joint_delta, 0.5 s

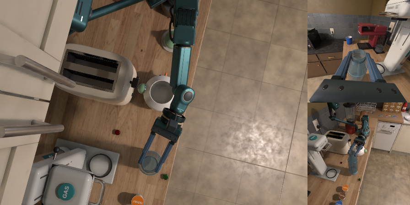R joints 36 56 58 -114 22 -56, 457 -412 237, 53 -82 -24, -84 -53 -6, 43. Camera 355 -339 1019, -6 4 -100, 52 86 0

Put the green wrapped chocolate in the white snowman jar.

R498490525412527608490
